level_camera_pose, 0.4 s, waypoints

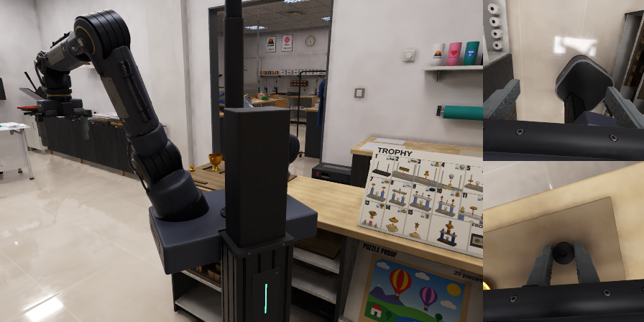R 207 478 1482, 13 98 12, 70 0 -71, 27. L -547 177 899, 0 100 0, 58 0 82, 110. Base. Camera 1361, 0 27 96, 100 0 0
R552620621513598512570500429027 L363544475500600500558500582110 B500500500

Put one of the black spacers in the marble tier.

R553607620513598512570500428000
